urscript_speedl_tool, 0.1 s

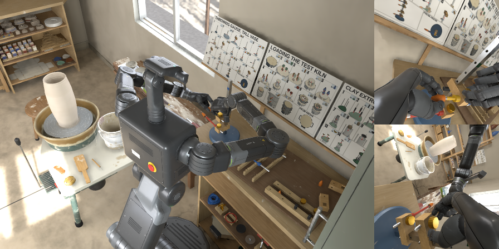R 177 1124 1326, 21 89 40, -89 1 45, 28, tips 14 26 124, 24 70 126, 6 68 126, -10 41 57, -22 40 52. L 127 1154 1406, 49 36 -79, -85 0 -53, 8, tips 15 -35 125, 23 -59 125, 7 -57 126, -10 -43 56, -22 -41 51. Base. Camera 1315, 0 67 74, 100 0 0

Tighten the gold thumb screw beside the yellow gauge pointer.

speedl(in_tool([0.002, 0.003, 0.003, -0.63, 0.00, -1.20]), a=5) # right
rq_move(183) # right
set_thumb([0.000, 0.000, 0.000]) # right
set_index([0.000, 0.000, 0.000]) # right
set_middle([0.000, 0.000, 0.000]) # right
set_ring([0.000, 0.000, 0.000]) # right
set_little([0.000, 0.000, 0.000]) # right
speedl(in_tool([0.000, 0.000, 0.000, 0.00, 0.00, 0.00]), a=5) # left
rq_move(255) # left
set_thumb([0.000, 0.000, 0.000]) # left
set_index([0.000, 0.000, 0.000]) # left
set_middle([0.000, 0.000, 0.000]) # left
set_ring([0.000, 0.000, 0.000]) # left
set_little([0.000, 0.000, 0.000]) # left
set_base([0.000, 0.000, 0.00])
